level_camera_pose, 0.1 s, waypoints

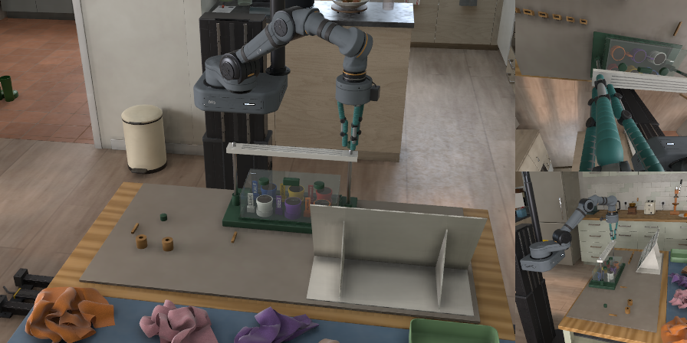R 254 868 1740, 0 100 0, -77 0 -64, 21. Base. Camera 1141, -1 48 88, 100 2 0
R564717685500600500423500436021 B500500500

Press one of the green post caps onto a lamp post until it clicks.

R564717685500600500423500436014 B500501500
